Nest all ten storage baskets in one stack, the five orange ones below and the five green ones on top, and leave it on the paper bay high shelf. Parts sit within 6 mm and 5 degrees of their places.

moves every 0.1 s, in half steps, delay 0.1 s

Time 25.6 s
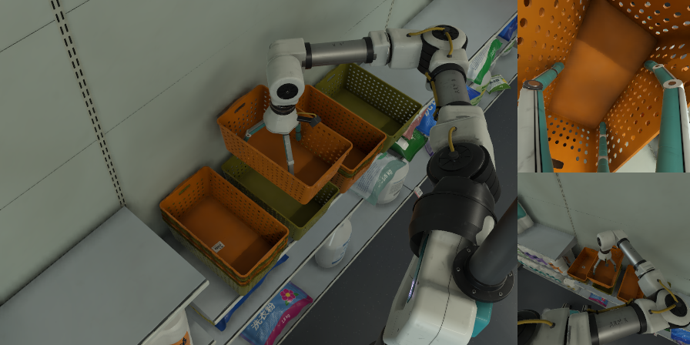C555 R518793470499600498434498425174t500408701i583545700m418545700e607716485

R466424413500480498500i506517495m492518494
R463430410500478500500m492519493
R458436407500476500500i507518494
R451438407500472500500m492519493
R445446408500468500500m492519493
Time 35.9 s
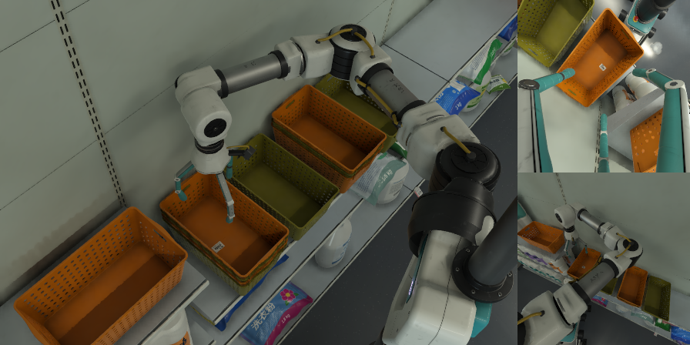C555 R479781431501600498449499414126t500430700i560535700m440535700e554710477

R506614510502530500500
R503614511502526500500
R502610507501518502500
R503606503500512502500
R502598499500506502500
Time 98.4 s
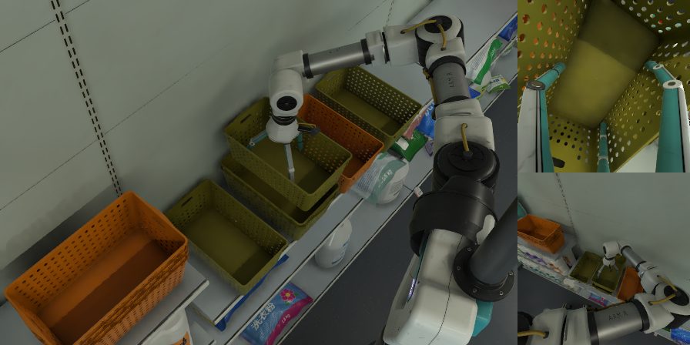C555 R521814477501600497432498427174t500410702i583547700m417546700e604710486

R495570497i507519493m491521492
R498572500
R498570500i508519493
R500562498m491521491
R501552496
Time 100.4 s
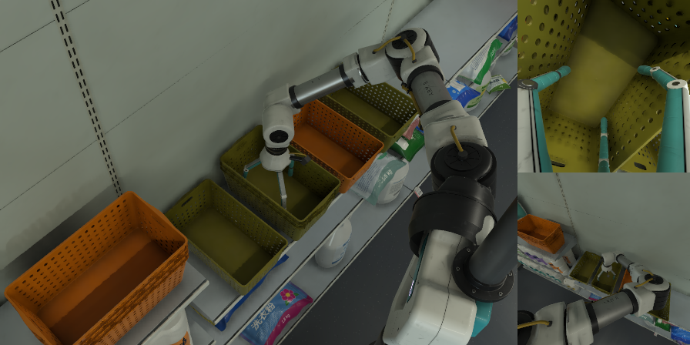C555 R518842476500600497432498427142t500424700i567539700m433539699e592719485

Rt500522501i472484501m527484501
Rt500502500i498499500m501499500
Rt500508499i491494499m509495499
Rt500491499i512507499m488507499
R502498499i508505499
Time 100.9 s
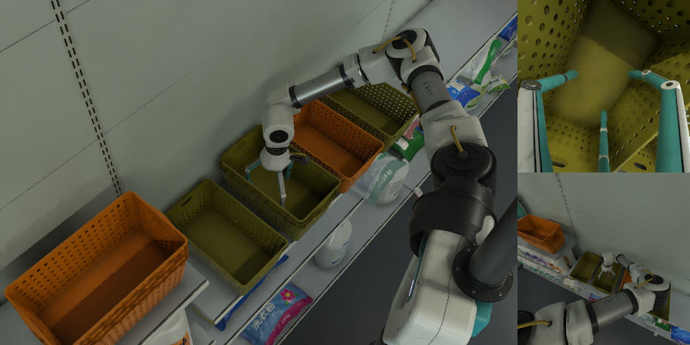C555 R518842476500600497432498427106t500438700i551529700m449529700e592719485

Rt500493500m491505499
Rt500498500
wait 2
R501490496
R501480496
R501464496502500500500
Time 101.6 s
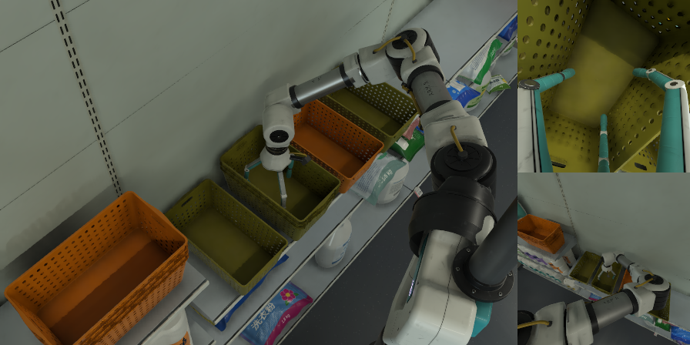C555 R518842477500600497432498427127t500430700i560535700m439535699e592719485

R501450496
R501430496
R502416499
R502408499
R504406501
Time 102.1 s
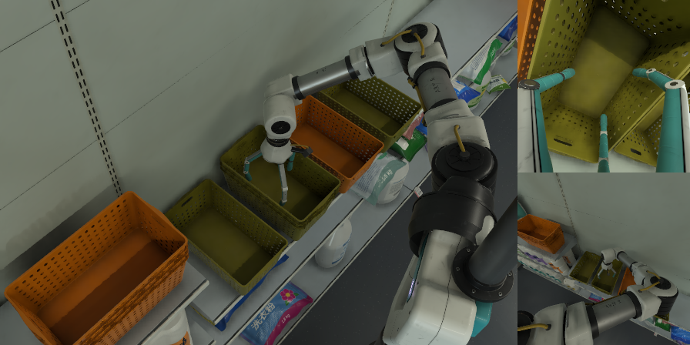C555 R518830477500600498432499427127t500430700i560535700m439535699e596715486

R512412509
R522420520
R539440535
R549458543
R560478557
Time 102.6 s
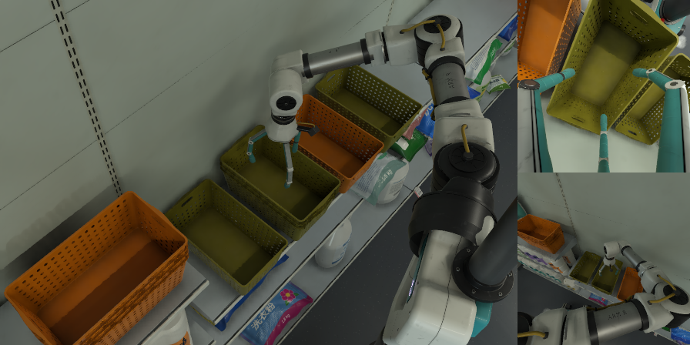C555 R522813480500600498432498427127t500430700i560535700m439535699e606709485

R566490564
R572496572
R576498575
R577496577
R577498577
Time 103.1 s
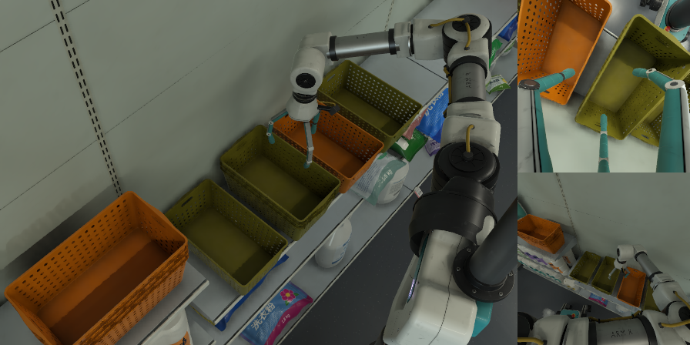C555 R536810495500600498432498427127t500430700i560535700m439535699e620707483

R572498572
R566502566
R557516558
R551532550
R539552535
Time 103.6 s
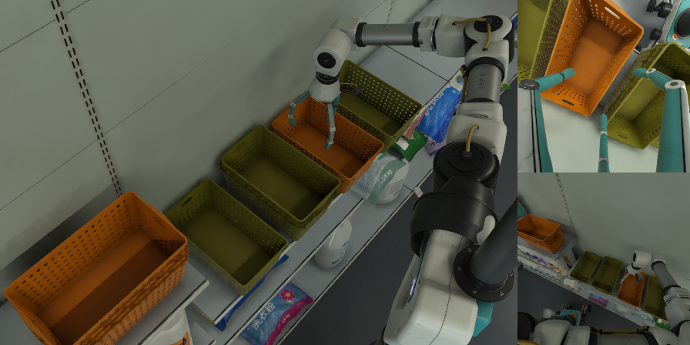C555 R551811511500600497432498427127t500430700i560535700m439535699e629705480

R524568519
R511580505502500500500
R502586499
R501588496
R501588496
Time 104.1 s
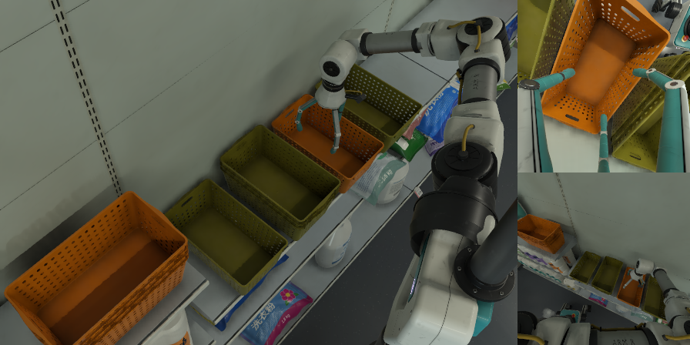C555 R556827517500600498432499427127t500430700i560535700m439535699e625707481

R502586499e451528512
R500582500
R498572500
R500560498
R503544497
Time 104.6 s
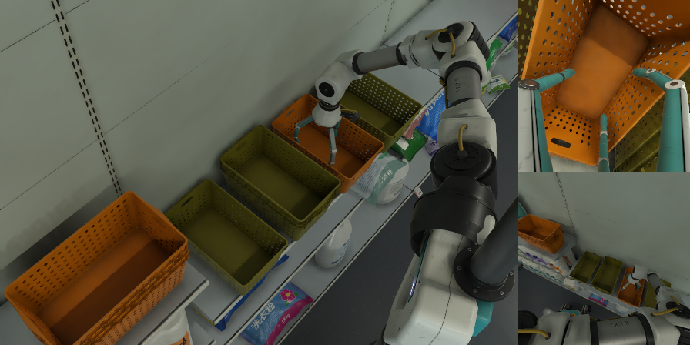C555 R556846517500600498432499427127t500430700i560535700m439535699e615713483

R503528497
hold
R501502496
R501498496
hold
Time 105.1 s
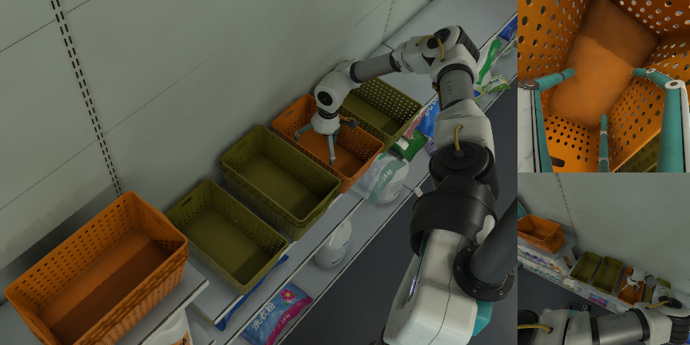C555 R556853517500600498432499427127t500430700i560535700m439535699e612716484

hold
Rt500497500i503501500m498501500
Rt500491500i508504500m493504500
Rt500486500i512507500m488507500
Rt500484500i514508500m486508500
Rt500484500i514508500m486508500
Rt500489500i510506500m490506500
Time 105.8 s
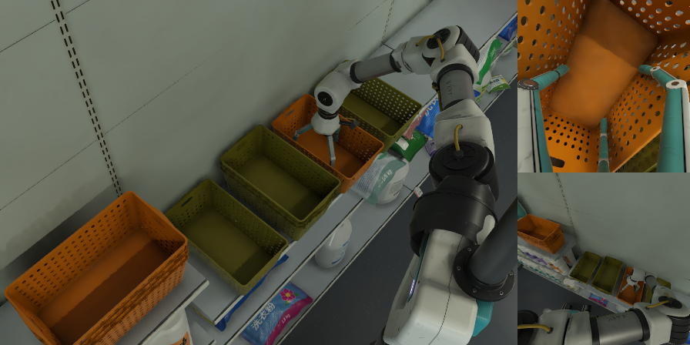C555 R556853517500600498432499427158t500414700i574543700m426542700e612716484

hold
Rt500494498m497503499
Rt500493498i503504499m497504499
Rt500492497i503504498
Rt500491497i503505498m497505498
Rt500490496m497506498
Rt500490496i503506498
Rt500489496i503507498m496507498
R501496496t500488495i504507497
R501490496t500487495i504508497m496508497
R501480496t500486495m496509497
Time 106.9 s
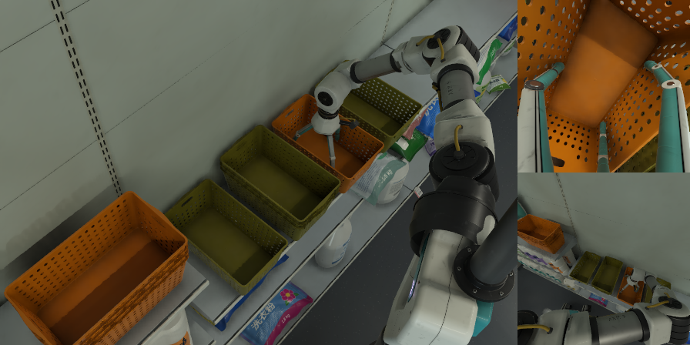C555 R556853517500600498432499427174t500408701i582545700m417545701e612716484

R501460496t500485495i504509497
R503442495t500484494m496510496
R504422493t500483494i504510497m495510496
R506408493t500482493i504511496m495511496
R504394493i505511496
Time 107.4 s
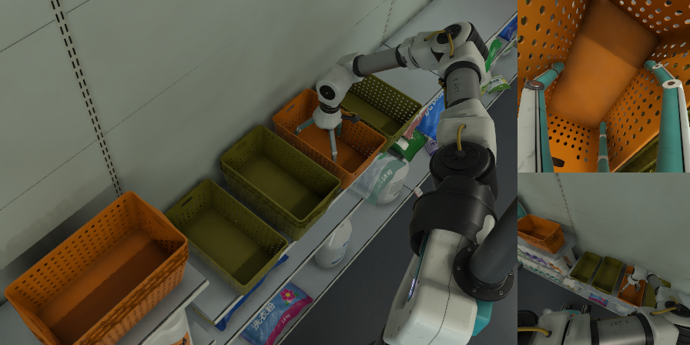C555 R557845517500600498432499427174t500408701i583545700m417545700e617713483

R504386493t500481492i505512496m495512496
R504382491t500480492m495513496
R504382491t500479491i505513496
R502384490t500478491m494514496e544488482
R501384490t500477490i505514495m494514495
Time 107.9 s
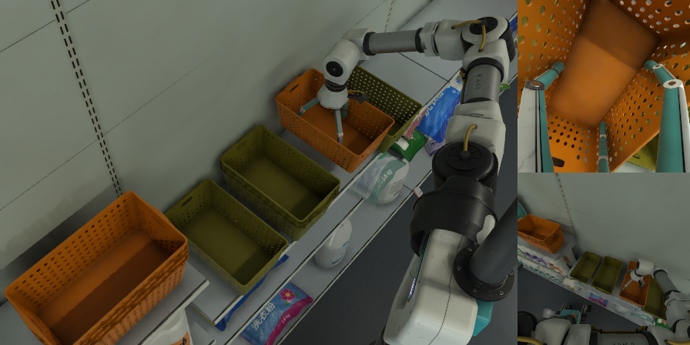C555 R558821516500600498432499427174t500408701i583545700m417545700e630705480

R495386480499496498500t500476490m494515495
R487388470500494498500i506515496
R474396456500490500500i506516496m494516495
R464402446500488500500t500475489i506516495m494516494
R455414435498484500500m493517494
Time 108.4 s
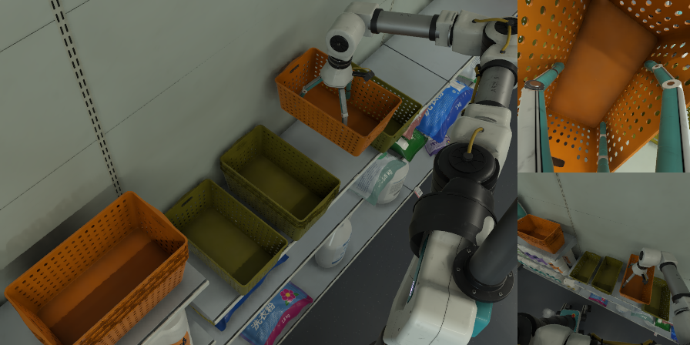C555 R556797512500600499434499425174t500408701i583546701m417545700e637703476

R448424427498482500500i506517494
R444432420498482500500m493518494
R443434417500482500500i507518494
R443434415500482500500m493518493
R443434415500480500500i507518493m493518493
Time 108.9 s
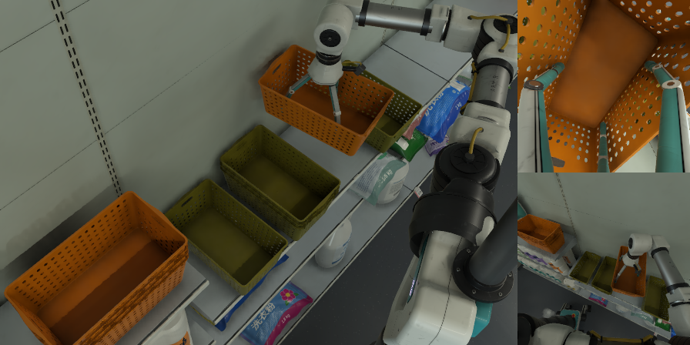C555 R544780496500600498444499417175t500409701i583546700m417546700e633703478

R443436415500480500500m493518493
R443438417500480500500i507518493m493519493e444492519
R440440419500480500500
R440440419500480500500i507518493e429484519
R441442417499480498500
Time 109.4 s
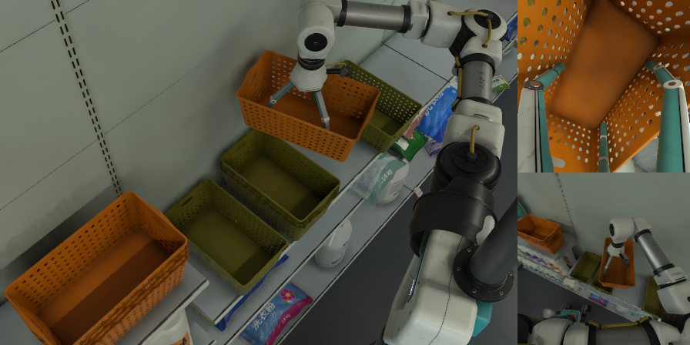C555 R531767479500600499457499410175t500410701i583547700m417547699e620702483

R441440417500480500500i507519493m492519493
R441440417500482500500
R441440415500482500500e418478508
R441436415500480500500
R441436417500480500500
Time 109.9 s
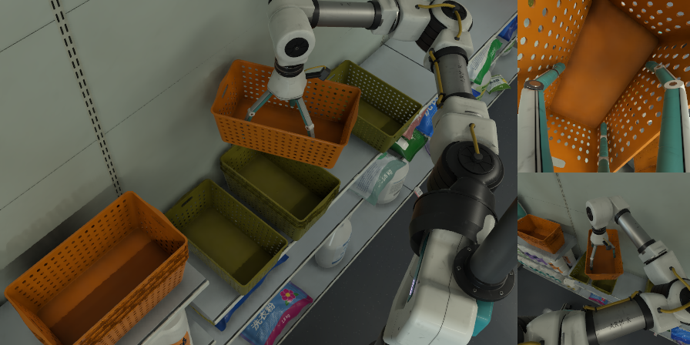C555 R518755461501600499470499405175t500410701i583548699m417548699e601699486

R443436417500480500500i508518493
R443438417498482500500
R443438417500480500500i508519493
R441442415500480500500m492519493
R439446414500476502500e411464475
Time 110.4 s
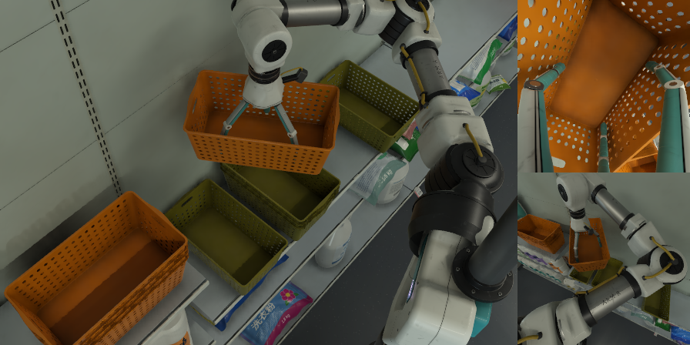C555 R505741443502600499485499401175t500410701i583548699m417548699e579693484

R437450414500474502500e419448469
R435458413500468502500
R433466415500464500500
R432476417500462500500i509519493
R431484421500460500500e421482455
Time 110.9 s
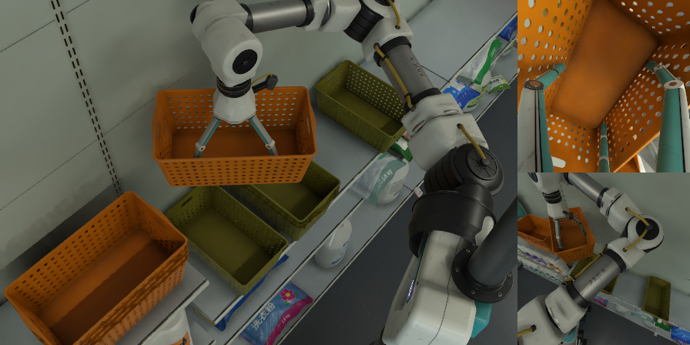C555 R490732425502600499506499400175t500410701i583548699m417548699e557683477

R432492425500458502500m492519493
R436494428500458502500
R437498430500458502500
R439500431500460502500
R437500430500460502500
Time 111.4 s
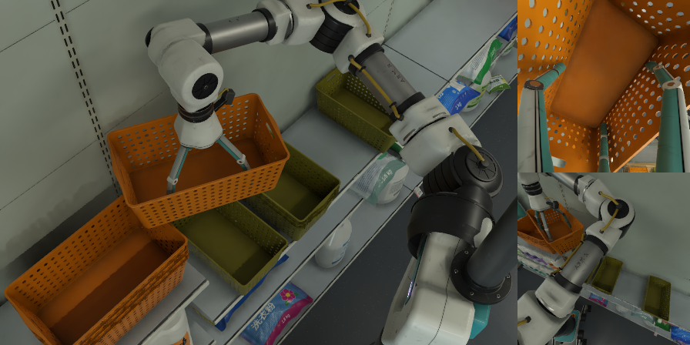C555 R475730408502600499537498407175t500411701i583548700m417548700e539680465

R437496430501460502500m491519493
R434496427501460502500
R429496424500460502500
R423498421500466500500
R418498417500474502500
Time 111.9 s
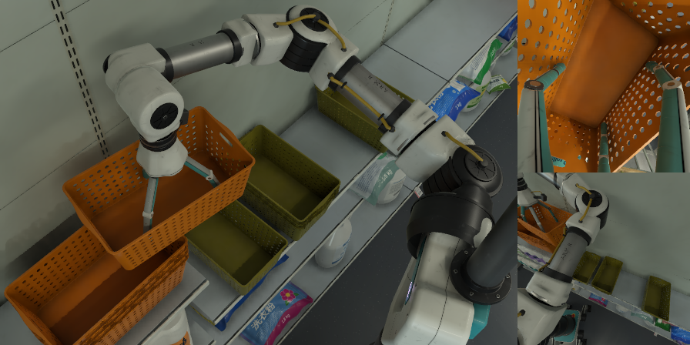C555 R460730393502600500564499423175t500411701i583548700m417548700e524679451

R414500418501486502500t500472489
R414500422501492502500
R421500428i509518492m491518492
R429500437
R440506445
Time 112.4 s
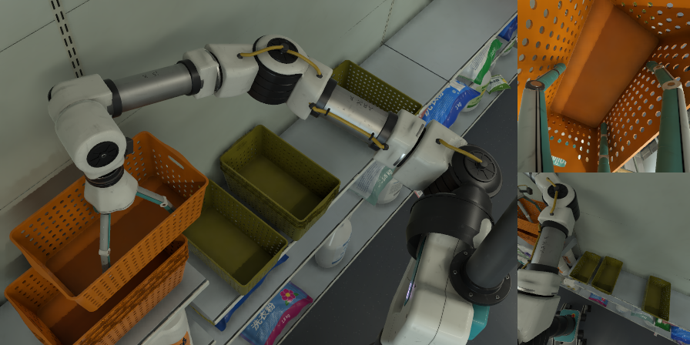C555 R441730376503600500573498432175t500411702i584549700m416549700e510678430

R450514454
R465534466
R481552479i508518492m492518491
R492564490
R498570493m492518492
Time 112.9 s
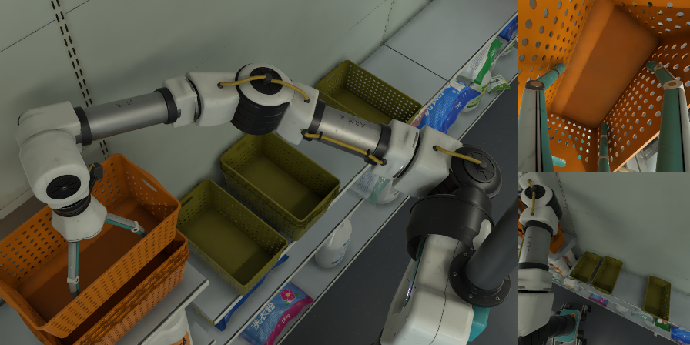C555 R431736367503600501573498432175t500411702i584548699m416549699e504681416

R501572496i508518493
R501572494
R501564496m492517494
R503554497
R503544497i507517494m493517494
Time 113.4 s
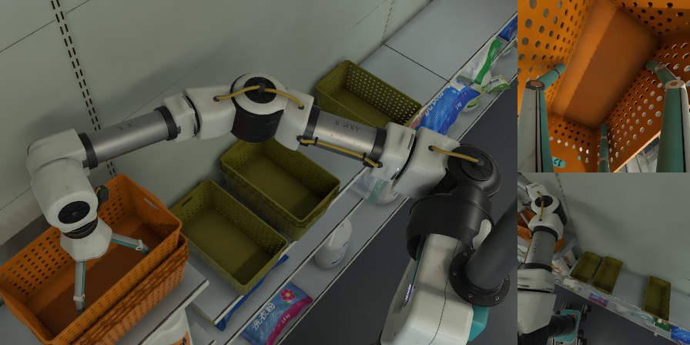C555 R430752367502600501573499432175t500411702i584549699m416549698e503689419

R505536497
R503528497m493517494
R503522497
hold
hold
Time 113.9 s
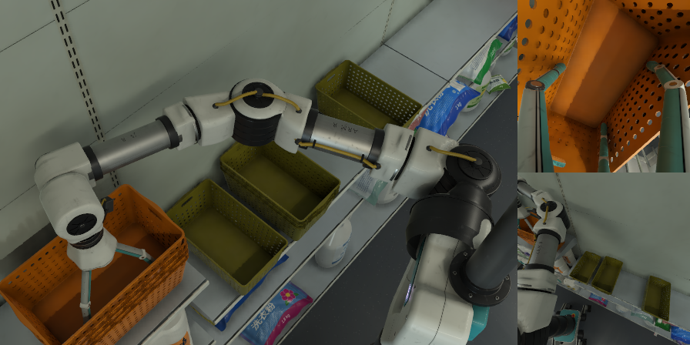C555 R430760367502600500573499432175t500411702i584549699m416549699e503693420

Ri507517494
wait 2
Rt500494496i497502499m503502499
Rt500504498i490496500m510495500
Rt500507498i489494500m511494500
Rt500511500i490492501m511492501
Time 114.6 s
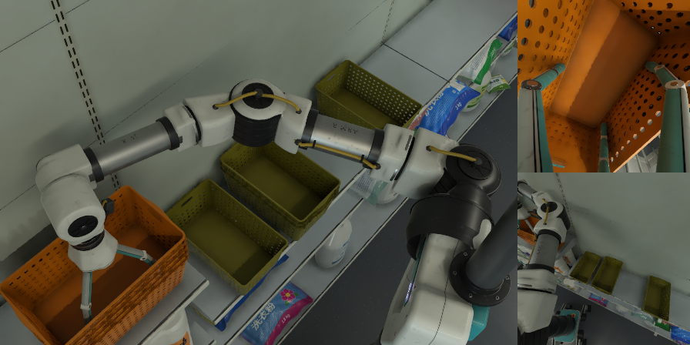C555 R430761367502600501573499432170t500411700i580548699m420548699e503694420

Rt500512500i490493500m510493500
Rt500511500i490494500m510494500
Rt500505500i492495500m504498500
Rt500503500m504498500
Rt500509500i490494501m511493501
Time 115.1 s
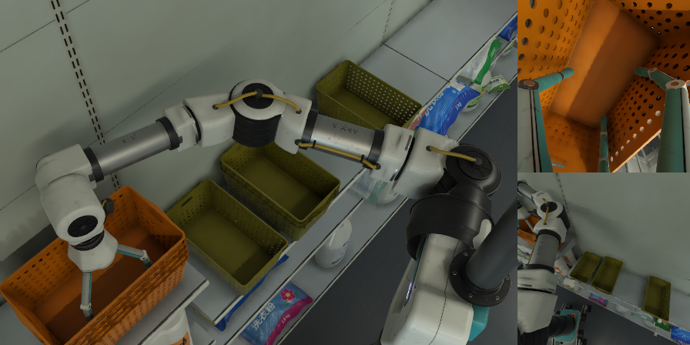C555 R430761367502600501573499432132t500428700i563536700m437537699e503694420

R500494498t500502500i499500500m501499500
R500486498m499501500
R502472499t500496500
R503454497
R503434497
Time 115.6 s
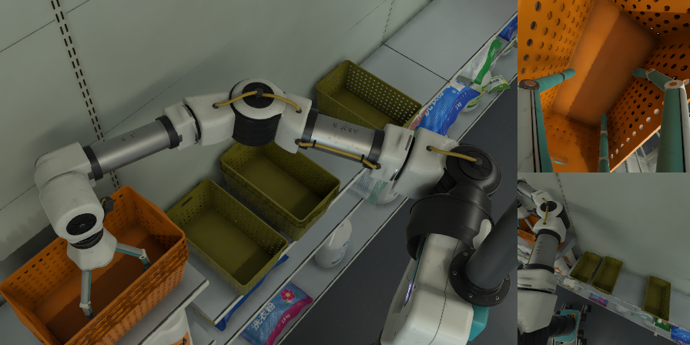C555 R430759367502600501573499432126t500431700i560535700m440535700e503693420

R503416497
R502406499
R500404498500502500500
R505410503500504500500
R512418509500506500500
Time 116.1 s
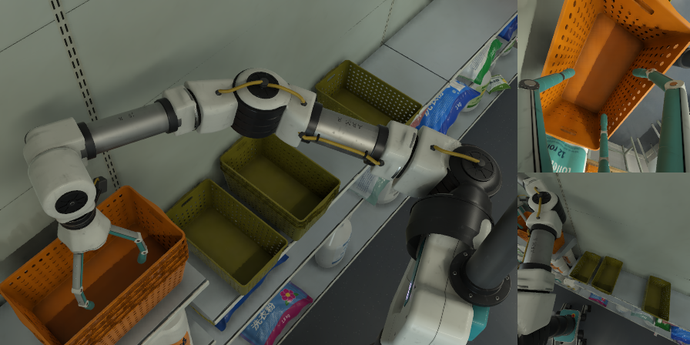C555 R430742367502600500573499432126t500430700i560535700m440535700e504684418

R525436525500512500500
R540458539500518500500
R552480555500524500500
R560492565500528500500
R566498575500532498500
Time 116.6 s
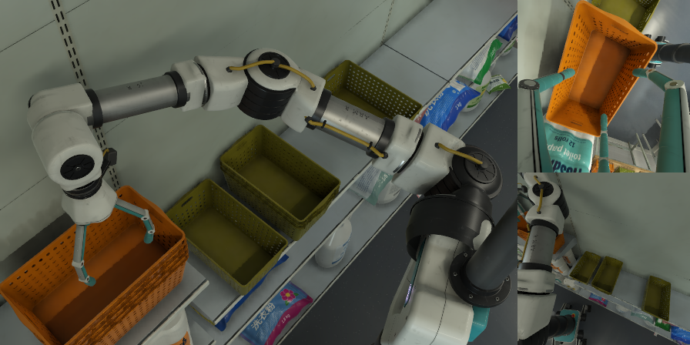C555 R436730374501600500566499425126t500430700i560535700m440535700e508678425

R573500578500536498500
R576502583500538498500
R577500586500538498500
R577500586500538498500
R575500585500538498500
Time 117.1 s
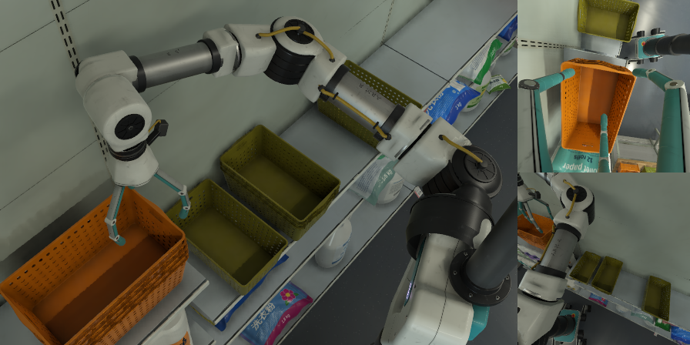C555 R451730392501600500543499410126t500430700i560535700m440535700e520679447

R575500585500536498500
R578502584500536498500
R578506584500534498500
R578512584500532498500e591512571
R576518583500528498500
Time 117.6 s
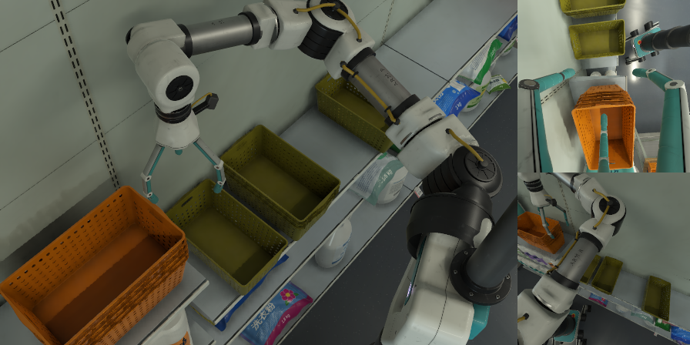C555 R468731412501600499517499401126t500430700i560535700m440535700e537681464

R574522583500526498500
R572528582500522500500
R570534580500518500500
R569538577500516500500
R568542575500514498500
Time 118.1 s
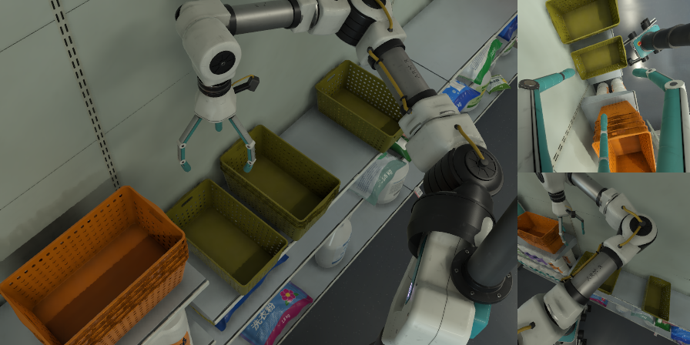C555 R484737432501600499497499400126t500430700i560535700m440535700e558685478

R568542575500514498500
R568542575500514498500
R568540575500514498500
R572540574500514500500
R571544576500514500500
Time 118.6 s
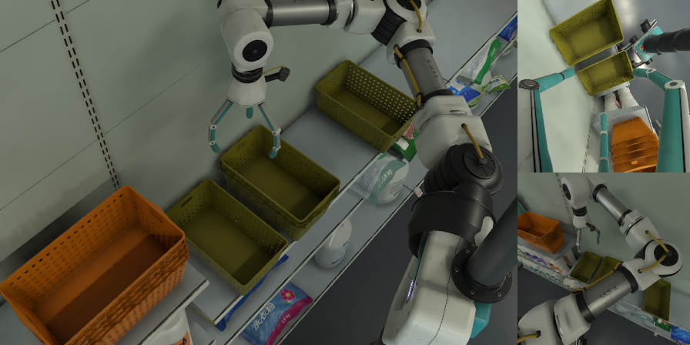C555 R499746450501600498487499401126t500430700i560535700m440535700e579693485

R575546577500514500500
R575546579500512498500
R575544579502514499500
R571542576502514499500
R570542575502514500500
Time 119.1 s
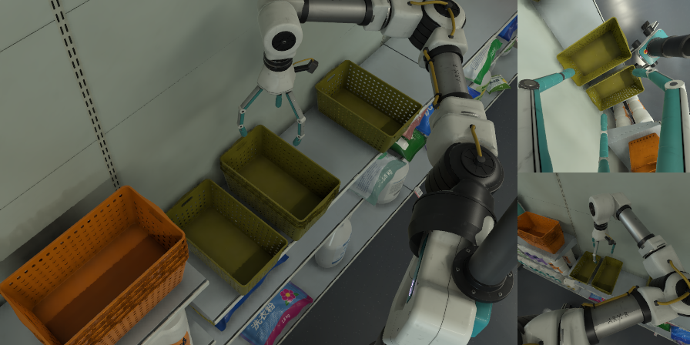C555 R515757468501600498476498403126t500430700i560535700m440535700e601699486

R570540575500512500500
R571542578500514500500
R571542576500514500500
R571542576502514500500
R572542574502514500500
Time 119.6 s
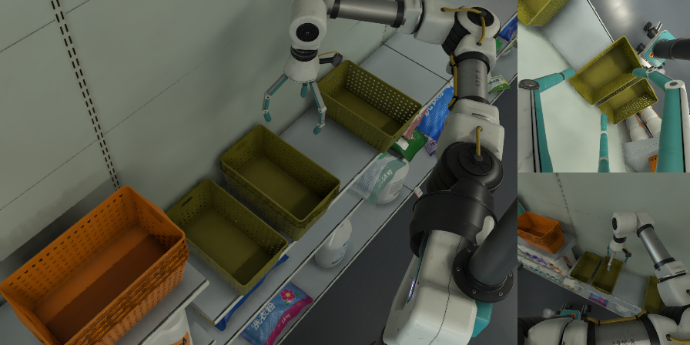C555 R530767485501600498466498406126t500430700i560535700m440535700e620702483

R573542576502514499500
R573542578500514498500
R569540579500514500500e544510480
R569540579502514500500
R571540578502514500500
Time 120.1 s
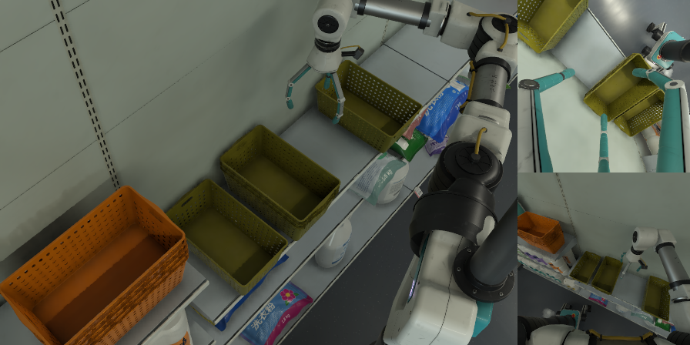C555 R546776503501600498457498410126t500430700i560535700m440535700e633703478

R573542576502512500500
R576544575500512500500
R574544575502514500500e521506489
R571544576502514500500
R570544575502514500500
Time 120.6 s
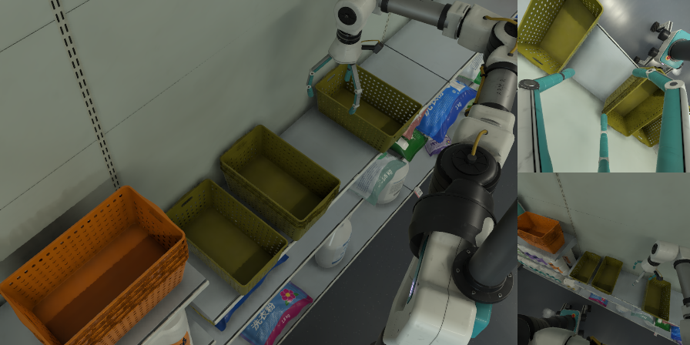C555 R562787521501600497448498415126t500430700i560535700m440535700e640704475

R571542578502514500500
R571544578502514499500
R573544578502514499500
R573546576502512499500
R570548574502512500500
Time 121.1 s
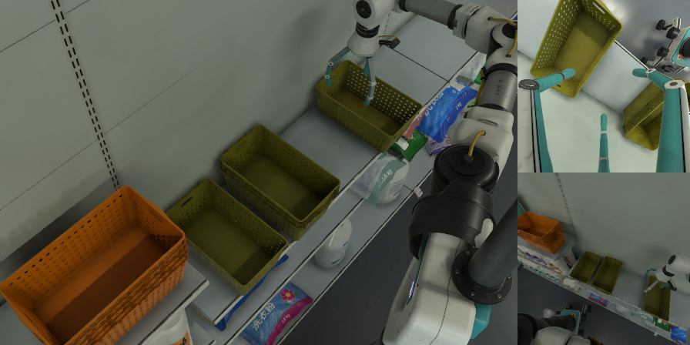C555 R578797539501600497439498421126t500430700i560535700m440535700e640704475

R561556567502512500500
R552566556502510500500
R539576543502508500500e442514524
R528584528
R519588515502504500500
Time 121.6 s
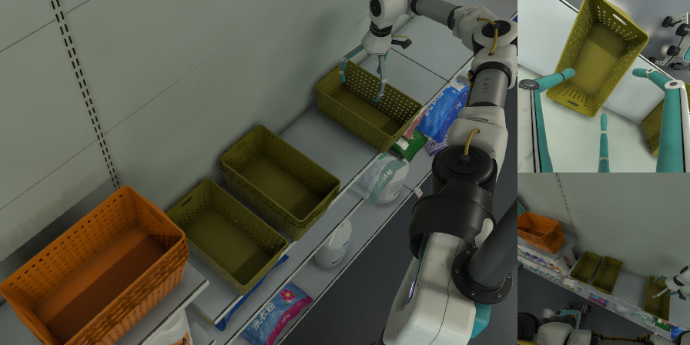C555 R591811554500600497433498426127t500430700i560535700m440535700e632707478

R511592505e437528521
R504592499
R501588496
R500590494
R500590492
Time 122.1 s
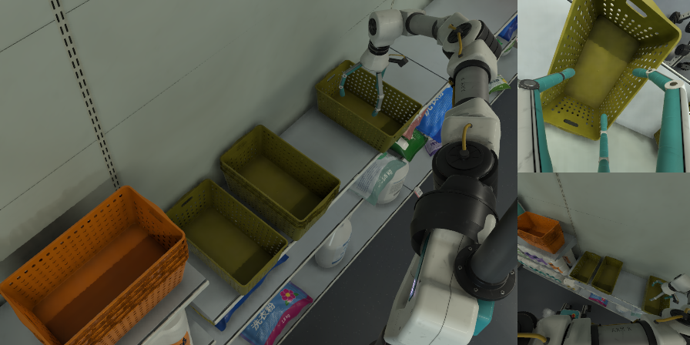C555 R593832557500600497431498427127t500430700i560535700m440535700e620712482

R498582491
R499572489
R501554490
R502538490
R502520492
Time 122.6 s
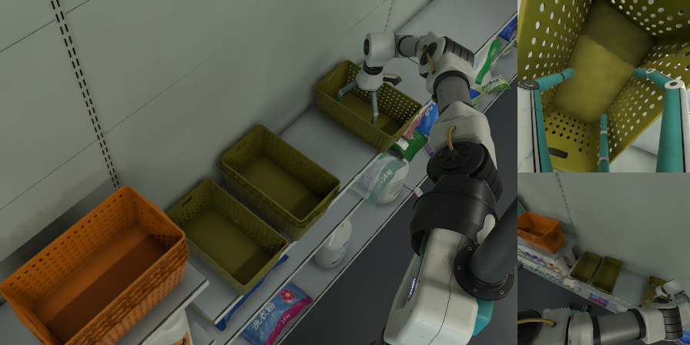C555 R593850556500600497431498427127t500430700i560535700m440535700e611724482

hold
hold
hold
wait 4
R500492492
R501490490
